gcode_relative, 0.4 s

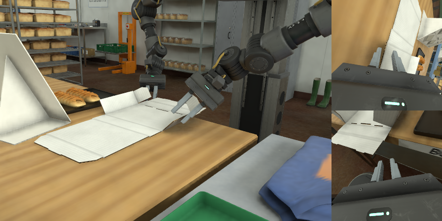R 273 -306 -7, 67 50 -55, 60 -80 0, 20. L 503 19 48, 55 -46 -70, 14 -78 61, 30. Base. Camera 1137 483 305, -74 -60 -30, -64 77 3

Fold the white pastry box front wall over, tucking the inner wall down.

T2 G91 G1 X-12.4 Y-19.7 Z27.4 A7.5 B-6.7 C-19.3 S0.0
